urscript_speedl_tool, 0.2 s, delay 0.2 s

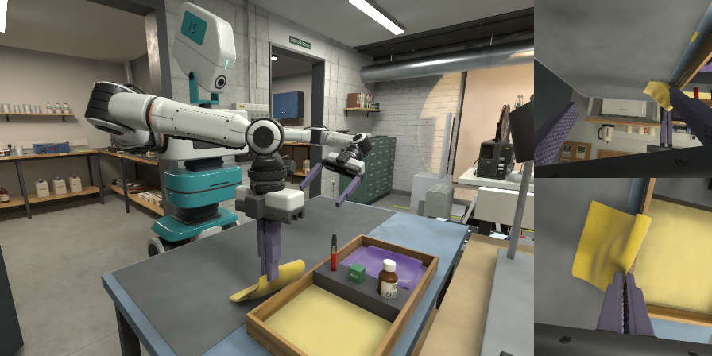R 3 278 447, 2 100 -2, 76 -2 -65, 3. L 167 218 794, -66 56 -50, 70 21 -68, 128. Base. Camera 364, 0 20 98, 100 1 0

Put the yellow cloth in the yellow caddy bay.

speedl(in_tool([-0.003, 0.064, 0.009, -0.10, -0.02, 0.00]), a=5) # right
rq_move(246) # right
speedl(in_tool([0.000, 0.000, 0.000, 0.00, 0.00, 0.00]), a=5) # left
rq_move(0) # left
set_base([0.000, 0.000, 0.00])
